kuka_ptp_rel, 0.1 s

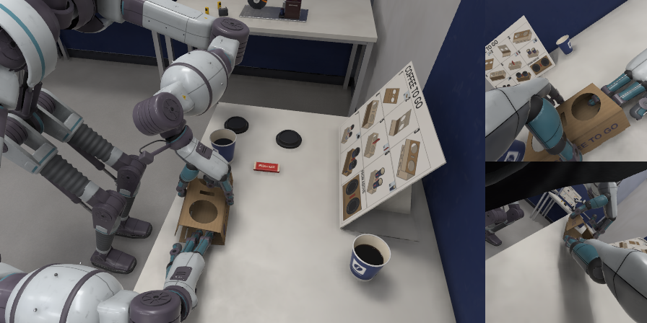R joints 43 55 -2 87 105 -91 -91, 617 -480 760, 13 22 -97, -4 98 22, 36, tips 72 128 92, 38 177 119, 6 190 125. L joints 108 -1 -88 101 45 -102 101, 595 -284 855, -8 -1 -100, -99 -7 8, 74, tips 21 9 152, 23 -116 156, 9 -54 93. Torso joints 370. Camera 792 -825 1521, -14 71 -69, 98 20 0

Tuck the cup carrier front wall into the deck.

R: PTP_REL {A1 0.08, A2 0.02, A3 0.01, A4 0.00, A5 0.03, A6 -0.04, A7 0.04}
R: GRIP(20.9)
R: SET_middle({middle_x 0.0, middle_y -1.1, middle_z 1.2})
L: PTP_REL {A1 0.44, A2 -0.11, A3 -1.13, A4 0.44, A5 -1.67, A6 0.02, A7 0.91}
L: GRIP(54.5)
SET_torso({t1 -0.8})
